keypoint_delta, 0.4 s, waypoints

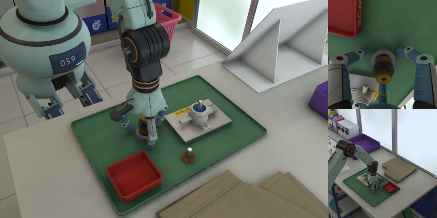R -31 508 464, -1 100 0, -29 0 96, 72, tips 0 -44 147, 38 22 147, -38 22 147. Camera 531, 2 68 73, 100 -3 0

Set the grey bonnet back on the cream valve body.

R500501500497499509502500492t500505500i496498500m504497500
